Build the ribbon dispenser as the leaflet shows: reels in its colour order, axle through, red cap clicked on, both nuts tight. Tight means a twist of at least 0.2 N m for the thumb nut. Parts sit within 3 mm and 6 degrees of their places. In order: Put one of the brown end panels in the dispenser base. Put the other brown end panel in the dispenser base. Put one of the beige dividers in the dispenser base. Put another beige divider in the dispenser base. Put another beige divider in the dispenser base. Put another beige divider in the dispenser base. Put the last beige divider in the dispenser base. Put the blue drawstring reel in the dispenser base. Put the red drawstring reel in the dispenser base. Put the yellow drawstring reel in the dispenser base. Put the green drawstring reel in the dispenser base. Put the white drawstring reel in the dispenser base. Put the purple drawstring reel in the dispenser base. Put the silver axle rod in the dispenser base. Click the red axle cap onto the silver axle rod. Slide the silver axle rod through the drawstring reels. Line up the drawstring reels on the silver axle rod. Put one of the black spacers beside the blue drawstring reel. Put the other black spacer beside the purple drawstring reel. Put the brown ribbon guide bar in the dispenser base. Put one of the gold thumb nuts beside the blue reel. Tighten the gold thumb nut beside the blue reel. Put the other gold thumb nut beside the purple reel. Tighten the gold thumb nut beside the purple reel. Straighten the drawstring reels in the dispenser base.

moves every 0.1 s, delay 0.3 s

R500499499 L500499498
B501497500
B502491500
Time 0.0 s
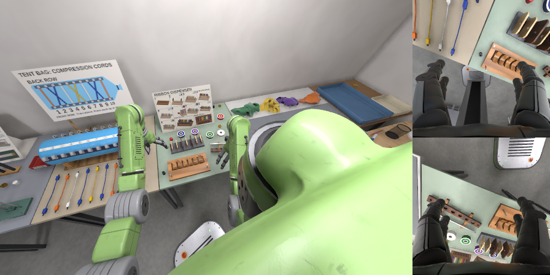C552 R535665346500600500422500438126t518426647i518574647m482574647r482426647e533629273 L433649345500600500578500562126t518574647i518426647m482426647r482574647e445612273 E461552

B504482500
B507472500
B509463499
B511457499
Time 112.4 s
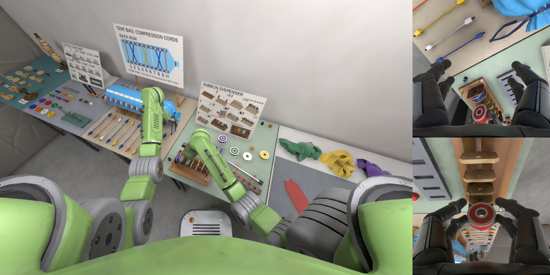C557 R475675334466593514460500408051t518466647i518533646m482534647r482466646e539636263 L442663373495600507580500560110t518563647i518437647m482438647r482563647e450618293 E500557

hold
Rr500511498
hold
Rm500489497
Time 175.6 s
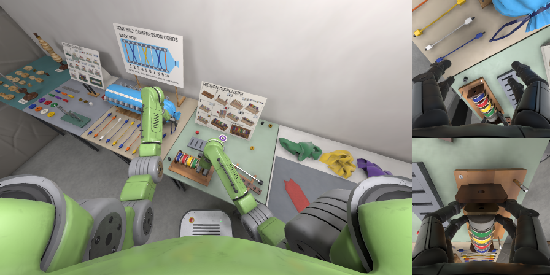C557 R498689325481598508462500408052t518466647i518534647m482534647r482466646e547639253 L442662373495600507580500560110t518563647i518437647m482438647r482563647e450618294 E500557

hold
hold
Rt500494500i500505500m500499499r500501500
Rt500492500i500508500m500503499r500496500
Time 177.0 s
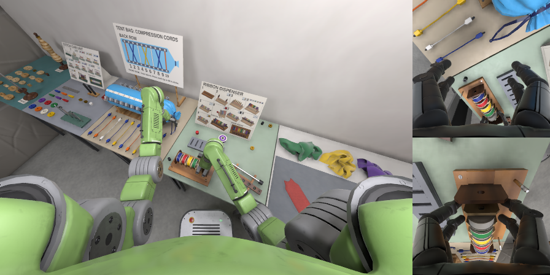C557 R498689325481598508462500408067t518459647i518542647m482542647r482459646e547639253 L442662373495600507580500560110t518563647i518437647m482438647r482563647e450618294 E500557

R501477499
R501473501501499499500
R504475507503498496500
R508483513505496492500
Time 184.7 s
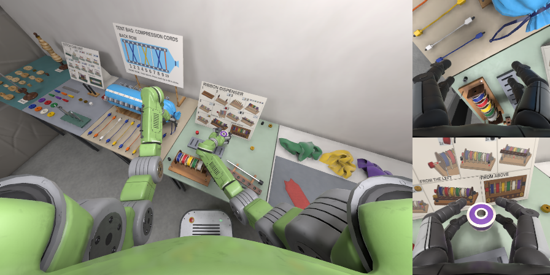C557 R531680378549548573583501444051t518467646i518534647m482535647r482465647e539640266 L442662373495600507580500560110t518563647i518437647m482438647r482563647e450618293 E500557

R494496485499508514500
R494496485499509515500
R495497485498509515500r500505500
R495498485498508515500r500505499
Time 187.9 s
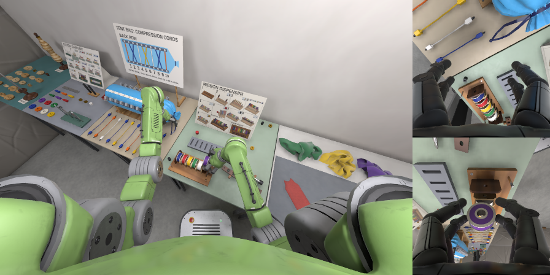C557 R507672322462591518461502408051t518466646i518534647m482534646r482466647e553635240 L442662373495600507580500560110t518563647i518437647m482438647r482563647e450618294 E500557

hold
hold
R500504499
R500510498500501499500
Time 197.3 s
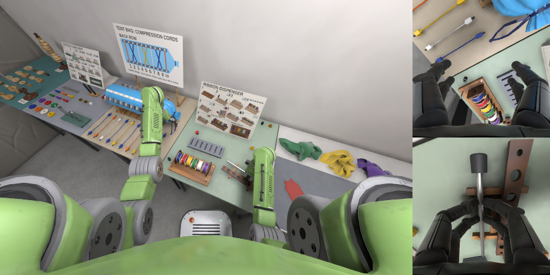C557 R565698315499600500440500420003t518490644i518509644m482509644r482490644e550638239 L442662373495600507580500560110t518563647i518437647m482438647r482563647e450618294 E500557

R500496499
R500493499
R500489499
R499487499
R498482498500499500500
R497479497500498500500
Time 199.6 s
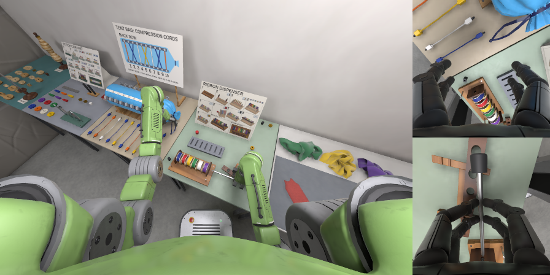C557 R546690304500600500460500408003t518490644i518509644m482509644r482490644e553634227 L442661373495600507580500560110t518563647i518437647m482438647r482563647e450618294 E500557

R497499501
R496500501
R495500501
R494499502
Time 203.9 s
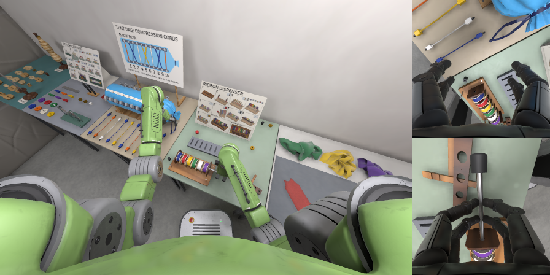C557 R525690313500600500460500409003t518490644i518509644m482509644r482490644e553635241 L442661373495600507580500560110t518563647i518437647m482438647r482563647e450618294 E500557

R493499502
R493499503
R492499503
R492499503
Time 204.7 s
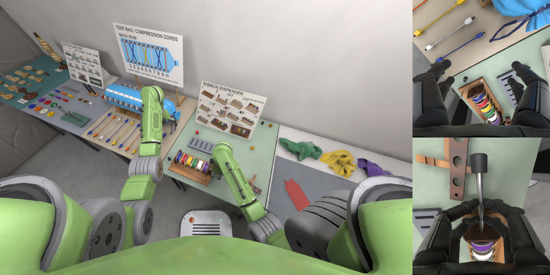C557 R518690316500600500460500409003t518490644i518509644m482509644r482490644e551635247 L442661373495600507580500560110t518563647i518437647m482438647r482563647e450618294 E500557

R492498502
R495499502
hold
hold
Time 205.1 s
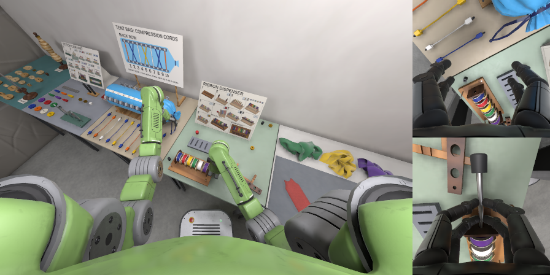C557 R515690317500600500460500409003t518490644i518509644m482509644r482490644e550635249 L442661373495600507580500560110t518563647i518437647m482438647r482563647e450618294 E500557

hold
hold
hold
R501499499
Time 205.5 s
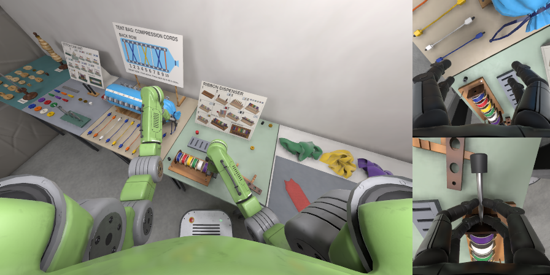C557 R514690318500600500460500409003t518490644i518509644m482509644r482490644e549635249 L442661373495600507580500560110t518563647i518437647m482438647r482563647e450618294 E500557

hold
R501499499i500467479m500467479r500536475
hold
hold
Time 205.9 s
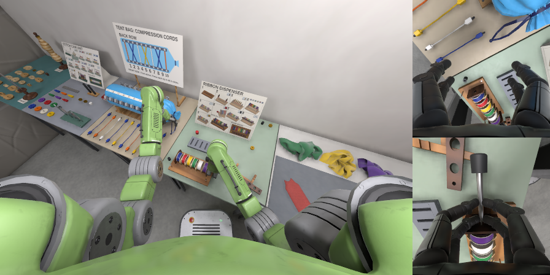C557 R514690318500600500460500409003t518490644i518509644m482509644r482490644e549635249 L442661373495600507580500560110t518563647i518437647m482438647r482563647e450618294 E500557

hold
R500500499t500518490i500474485m500474485r500529482
Rt500506497i500491496m500490496r500511495
Rt500499500i500501500m500501500r500499500
Rt500499500i500501500r500499500
Rt500499500i500501500m500501500r500499500
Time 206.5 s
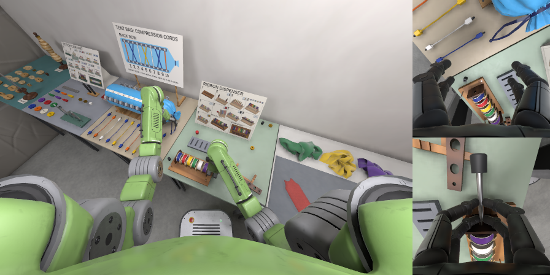C557 R514690318500600500460500409003t518490644i518509644m482509644r482490645e549635249 L442661373495600507580500560110t518563647i518437647m482438647r482563647e450618294 E500557

Rt500498500i500501500m500501500r500499500
Rt500494500i500507500m500507500r500493500
Rt500489501i500513501m500513501r500487500
Rt500489502i500513502r500488501
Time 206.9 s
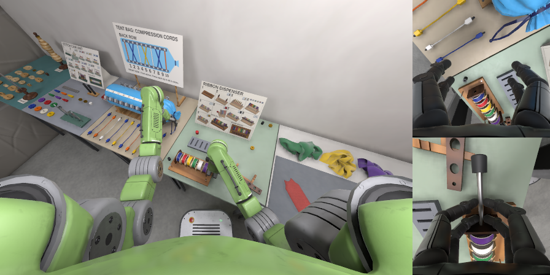C557 R514690318500600500460500409006t518488645i518511644m482511645r482488645e549635249 L442661373495600507580500560110t518563647i518437647m482438647r482563647e450618294 E500557

Rm500509502
Rt500496501i500505501r500496501
hold
hold
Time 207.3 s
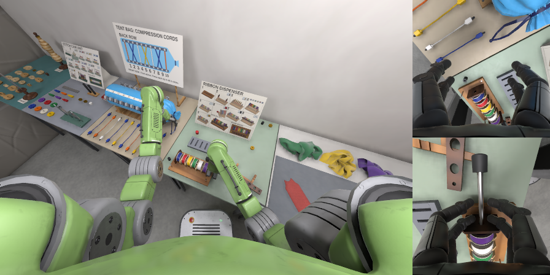C557 R514690318500600500460500409029t518477646i518522646m482523646r482477646e549635249 L442661373495600507580500560110t518563647i518437647m482438647r482563647e450618294 E500557

hold
R507501497t500499500i500502500m500502500r500498500
R515503494t500498500
R520503490t500498500i500502500m500502500r500498500
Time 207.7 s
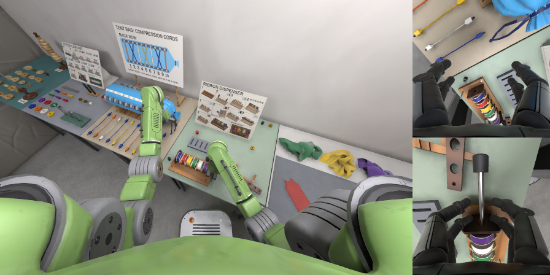C557 R514690318500600500460500409035t518474647i518526646m482525647r482474646e549635249 L442661373495600507580500560110t518563647i518437647m482438647r482563647e450618294 E500557

R522502489
R523502488
R524501488
R524501488
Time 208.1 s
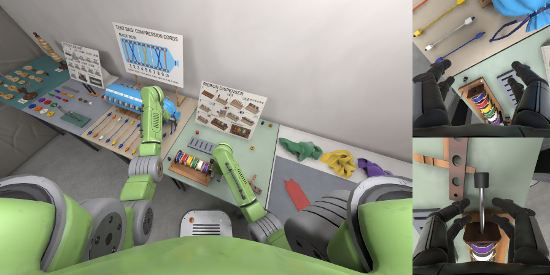C557 R521691314499600500460500408039t518472647i518527646m482527647r482472646e552635244 L442661373495600507580500560110t518563647i518437647m482438647r482563647e450618294 E500557

R524501488
R520501490
R515501493
R509500496
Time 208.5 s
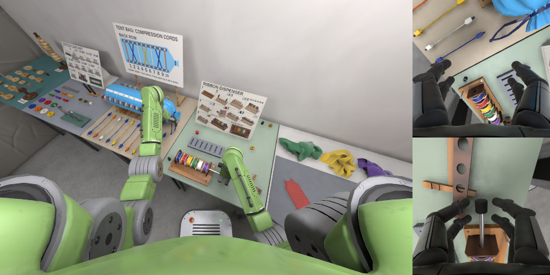C557 R530692310499600500460500409039t518472647i518528646m482528647r482472646e554635238 L442661373495600507580500560110t518563647i518437647m482438647r482563647e450618294 E500557

hold
hold
hold
hold
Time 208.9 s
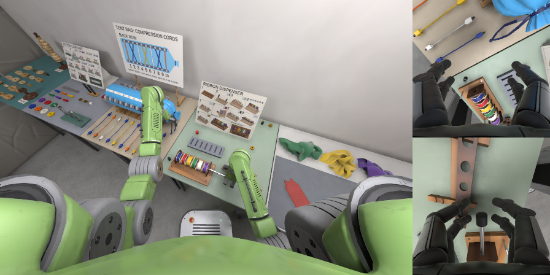C557 R536692308499600500460500409039t518472647i518528646m482528647r482472646e554635233 L442661373495600507580500560110t518563647i518437647m482438647r482563647e450618294 E500557

Rt500503500i500498500m500497500r500502500
Rt500505500i500495500m500495500r500505500
Rt500505500m500495500
Rt500501500i500499500m500498500r500501500
Rt500506498i500492498m500491497r500508498
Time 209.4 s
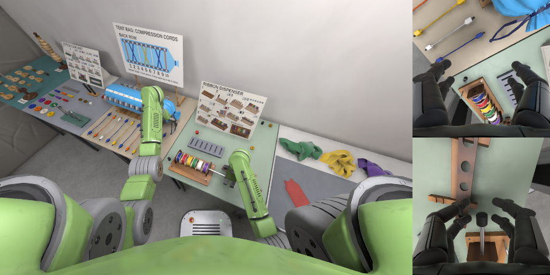C557 R536692308500600500460500409039t518473647i518528646m482527647r482472646e554635233 L442661373495600507580500560110t518563647i518437647m482438647r482563647e450618294 E500557

Rt500501500i500498500m500499500r500502500
R500500498t500505499i500493498m500493498r500507498
Rt500500501i500500501m500501501r500499501
Rt500503501i500497501m500497501r500503501
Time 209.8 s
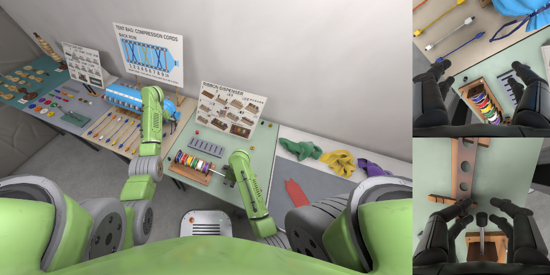C557 R536692308500600500460500409026t518479646i518521646m482520646r482479646e554635233 L442661373495600507580500560110t518563647i518437647m482438647r482563647e450618294 E500557

Rt500503501m500502501r500498501
Rt500502500i500498500m500499500r500501500
Rt500510496i500485494m500484494r500516494
Rt500521490i500471485m500469485r500531485
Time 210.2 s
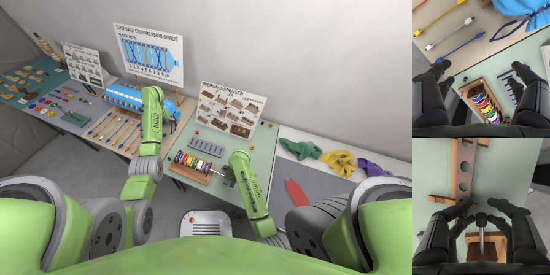C557 R536692308500600500460500409022t518481646i518519646m482519646r482480646e554635233 L442661373495600507580500560110t518563647i518437647m482438647r482563647e450618294 E500557

Rt500521490i500471485m500467484r500532484
Rt500510495i500485493m500472487r500528487
Rt500491504i500512506m500499501r500502501
hold
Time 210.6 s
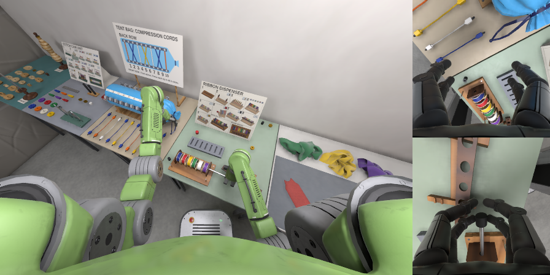C557 R536692308500600500460500409000t518493642i518504641m482516646r482483646e554635233 L442661373495600507580500560110t518563647i518437647m482438647r482563647e450618294 E500557

Rr500503501
Rr500505500
R500499500m500496499
R500498500500500499500r500505499
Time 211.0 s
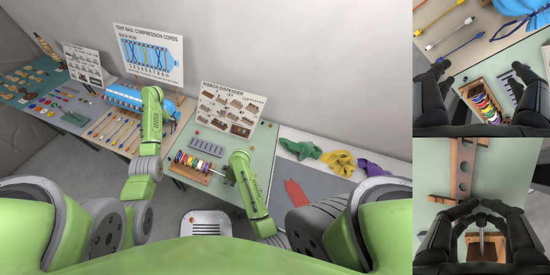C557 R536692308500600500460500409006t518488645i518510645m482518647r482481647e554635233 L442661373495600507580500560110t518563647i518437647m482438647r482563647e450618294 E500557

R500497500499500498500m500495499r500506498
R500497500499500497500m500494499
R500496500499500497500r500507498
R500496500499500498500m500493498
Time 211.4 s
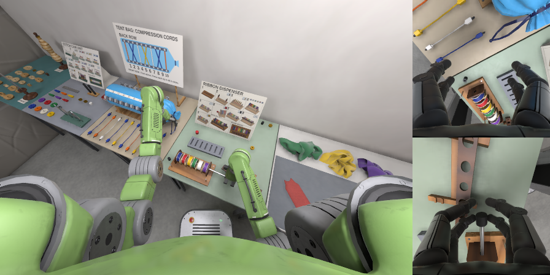C557 R536691308501600500460500409015t518484646i518515646m482518647r482482648e554634234 L442661373495600507580500560110t518563647i518437647m482438647r482563647e450618294 E500557

R500496500499500498500r500507497
Rm500492497
Rr500508497
Rm500491496
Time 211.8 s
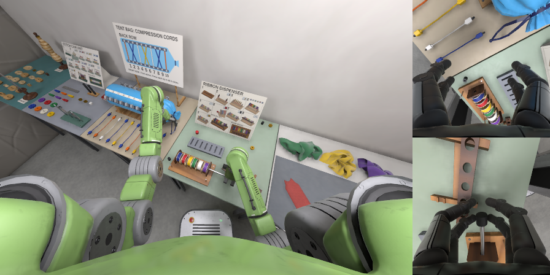C557 R536690308504600498460500409015t518484646i518515646m482518648r482482648e554634235 L442661373495600507580500560110t518563647i518437647m482438647r482563647e450618294 E500557

hold
Rm500490496r500509497
R500499500
R499499500r500510497
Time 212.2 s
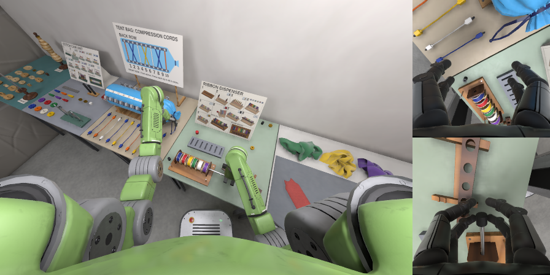C557 R536690308505600498460500409015t518484646i518515646m482518647r482482647e554634236 L442661373495600507580500560110t518563647i518437647m482438647r482563647e450618294 E500557

R497499501m500489496r500510496
R495499501
R494498502r500511496
R494498502m500488496
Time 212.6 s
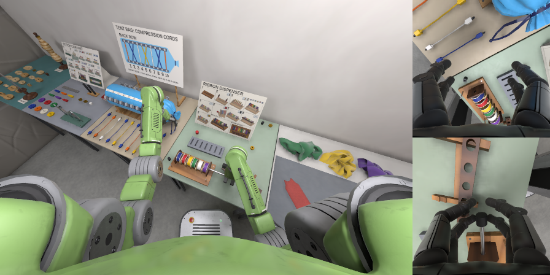C557 R536690308505600497460500409015t518484646i518515646m482518647r482482647e554634236 L442661373495600507580500560110t518563647i518437647m482438647r482563647e450618294 E500557

R493499502
R493500502r500512496
R493500502m500487496
R493499502r500513496
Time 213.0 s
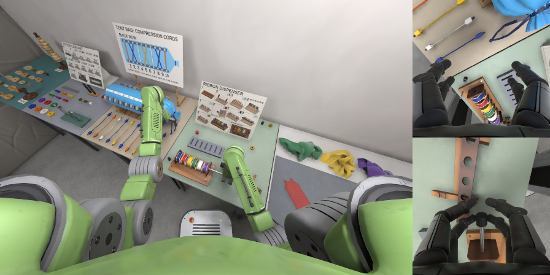C557 R533689310505600498460500409015t518484646i518515646m482518647r482482647e554634238 L442661373495600507580500560110t518563647i518437647m482438647r482563647e450618294 E500557

R493499502
R493499502m500486495r500513495
R492499502r500514495
R492499503
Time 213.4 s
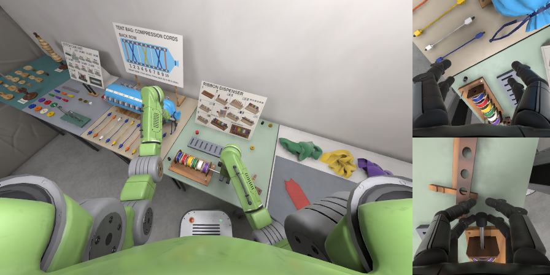C557 R530689311505600498460500409015t518484646i518515646m482517647r482482647e553634241 L442661373495600507580500560110t518563647i518437647m482438647r482563647e450618294 E500557

R493499502m500485495
R495499501r500515494
R496499501
R497499501
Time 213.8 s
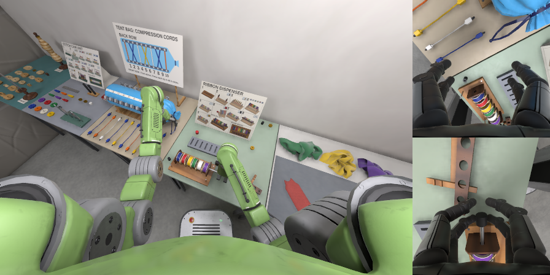C557 R527689312505600498460500409015t518484646i518515646m482517647r482483647e553634242 L442661373495600507580500560110t518563647i518437647m482438647r482563647e450618294 E500557

Rm500484494r500516494
hold
hold
R500500499m500483494
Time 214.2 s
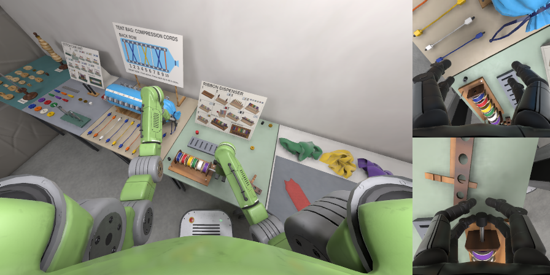C557 R525689313505600498460500409015t518484646i518515646m482517647r482483647e552634244 L442661373495600507580500560110t518563647i518437647m482438647r482563647e450618294 E500557

R500501499r500517493
R500501499m500483493
R499501499m500482493
R497501500
R496501501r500518493
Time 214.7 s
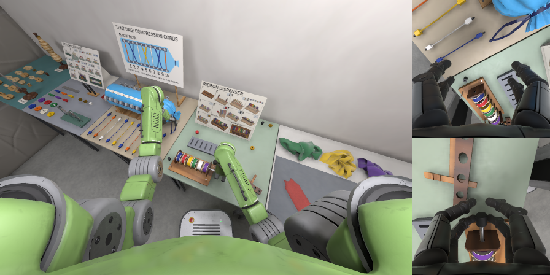C557 R525690313505600497460500409015t518484646i518515646m482517647r482483647e552634244 L442661373495600507580500560110t518563647i518437647m482438647r482563647e450618294 E500557

R495500502
R494499502m500481492
R493499502
R493499502r500519492
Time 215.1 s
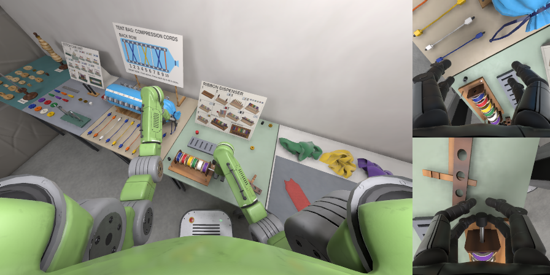C557 R523690314505600498459500409015t518484646i518515646m482517647r482483647e552634245 L442661373495600507580500560110t518563647i518437647m482438647r482563647e450618294 E500557

R493499502m500481492
R492500502
R493500502r500520492
R494500502m500480492
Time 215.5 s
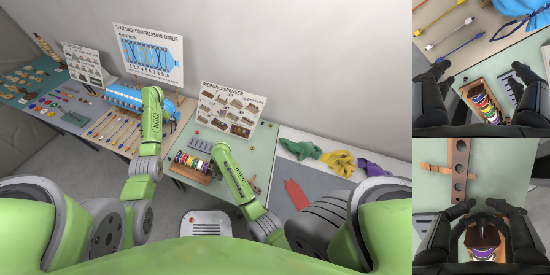C557 R521690315505600498460500409015t518484646i518515646m482517647r482483647e551634247 L442661373495600507580500560110t518563647i518437647m482438647r482563647e450618294 E500557

R493500502
R493500502
R494500502m500480491r500521491
R495501501
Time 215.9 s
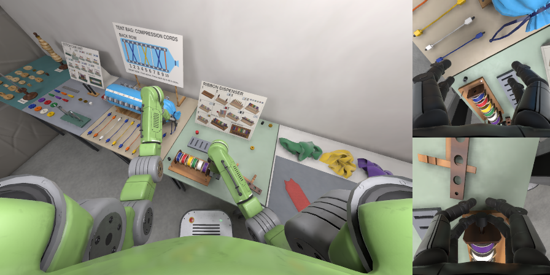C557 R518690316505600498460500409015t518484646i518515646m482517647r482483647e550634249 L442661373495600507580500560110t518563647i518437647m482438647r482563647e450618294 E500557

R496501501m500479491
R497501500
Rr500522491
Rm500479491
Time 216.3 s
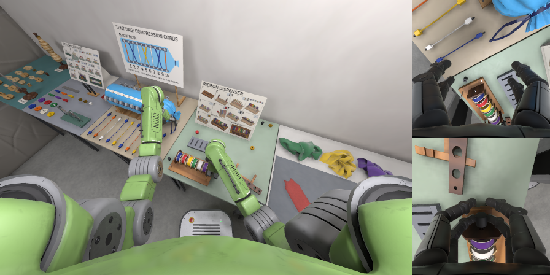C557 R515690317505600498460500409015t518484646i518515646m482517647r482483647e548634251 L442661373495600507580500560110t518563647i518437647m482438647r482563647e450618294 E500557

hold
Rm500478491
R500500499r500523491
R499500500
Rr500523490
R498500500
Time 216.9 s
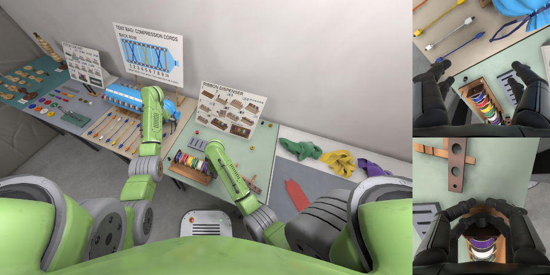C557 R515690318505600498460500409015t518484646i518515646m482517647r482483647e548634251 L442661373495600507580500560110t518563647i518437647m482438647r482563647e450618294 E500557

R498500500m500477491r500524490
R498500500
R499500500
hold
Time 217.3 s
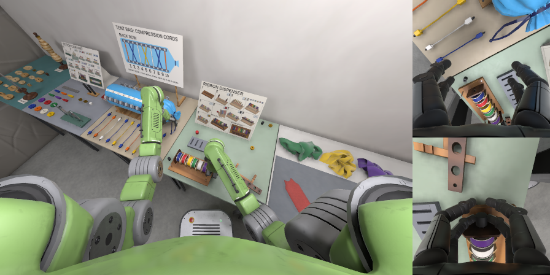C557 R514690318505600498460500409015t518484646i518515646m482517647r482483647e548634252 L442661373495600507580500560110t518563647i518437647m482438647r482563647e450618294 E500557

Rm500476490r500524489
R500500499r500525489
hold
L501500499t500498500i500501500m500501500r500499500
L505502500503502502500t500496501i500504501m500504501r500497501
Rm500475489 L510504502506504504500t500490501i500513502m500512502r500488502
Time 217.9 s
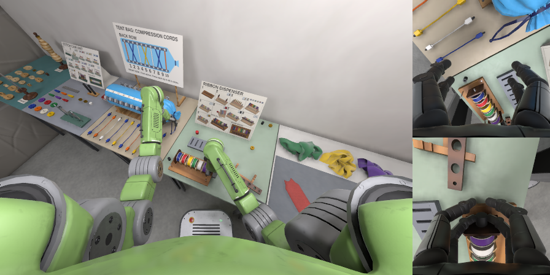C557 R513690318505600498460500409015t518484646i518515646m482517647r482483647e548634252 L442661373495600507580500560110t518563647i518437647m482438647r482563647e450618294 E500557

Re499505502 L515507503509505505500t500496500i500504500m500503500r500497500e505505494
Rr500526489 L518508504511506506500i500502499m500502499r500499499
L520509504513508507500t500501499i500500498m500500498r500501498
L521509504513508507500t500499499i500502499m500502499r500499499
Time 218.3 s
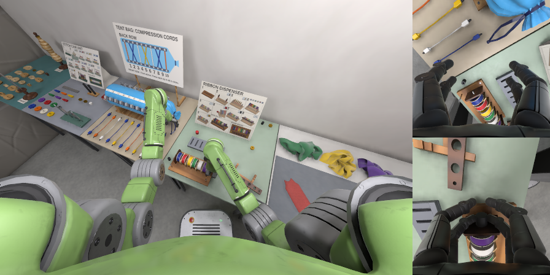C557 R513690318505600498459500409015t518484646i518515646m482517647r482483647e548634252 L446663374491598515583499556095t518556648i518445648m482445648r482556648e452620290 E500557

Rm500474488r500526488 L521509505513508507500t500497500i500504500m500504500r500497500
L521509505513508507500t500495500i500505500m500505500r500495500
L521510504513508506500i500505500m500505500
Rr500527488 L521511504513508506500t500494500i500505500m500505500r500494500
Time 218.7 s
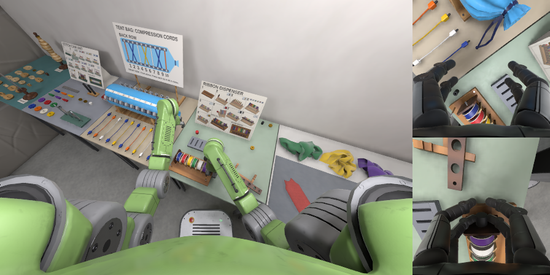C557 R513690318505600498460500409015t518484646i518515646m482517647r482483647e548635253 L454667377484593534589499546094t518556647i518446646m482446647r482556647e456627281 E500557

Rm500473488 L521513502513508505500t500492500i500505500m500505500
L521515501513509504500t500491500i500505500m500505500r500493500
L522517500514510504500t500492500i500505500m500505500r500490500
Rr500527487 L522517500514510503500t500494500i500505500m500505500r500494500
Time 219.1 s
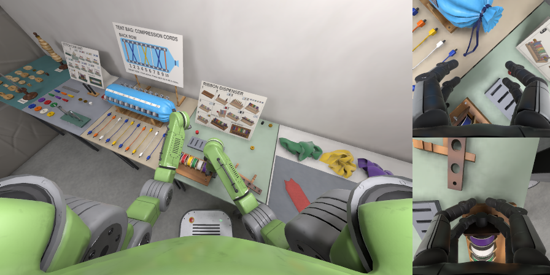C557 R513690318505600498460500409015t518484646i518515646m482517647r482483647e547635253 L463672380481583553594500535081t518549647i518452647m482452647r482550647e458632273 E500557

L522518501513509503500t500495500i500505500m500505500r500495500
Rm500472487 L521518502513509503500i500505500m500507500r500495500
Rr500528487 L521518502514510503500t500496500i500505500m500505500
L519518503513511502500t500495500i500505500m500505500r500495500
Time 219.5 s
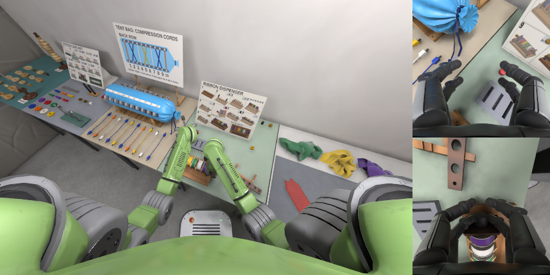C557 R513690318505600498460500409015t518484646i518515646m482517647r482483647e547635253 L473679381485570570598499521067t518540647i518457646m482457647r482543647e458637264 E500557

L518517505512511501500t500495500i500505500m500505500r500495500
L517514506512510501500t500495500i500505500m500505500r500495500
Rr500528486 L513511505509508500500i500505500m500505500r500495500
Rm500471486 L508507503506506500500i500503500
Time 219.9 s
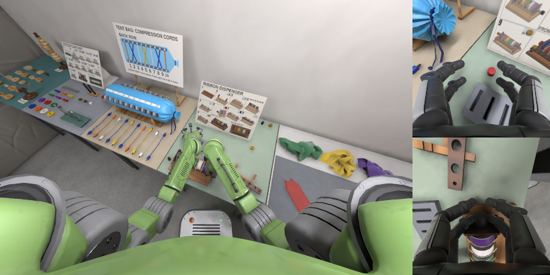C557 R513690318505600498460500409015t518484646i518515646m482517647r482483647e547635253 L482686384495556583600500506056t518534647i518463647m482463647r482537647e458641260 E500557

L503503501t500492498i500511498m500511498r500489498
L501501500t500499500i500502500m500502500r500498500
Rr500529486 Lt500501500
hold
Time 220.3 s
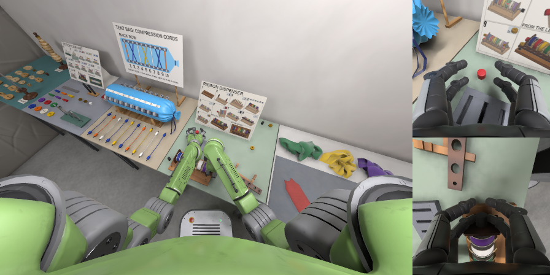C557 R513690318505600498460500409015t518484646i518515646m482517647r482483647e547635253 L486689385502547588600500498048t518531647i518467647m482468647r482533647e458642260 E500557

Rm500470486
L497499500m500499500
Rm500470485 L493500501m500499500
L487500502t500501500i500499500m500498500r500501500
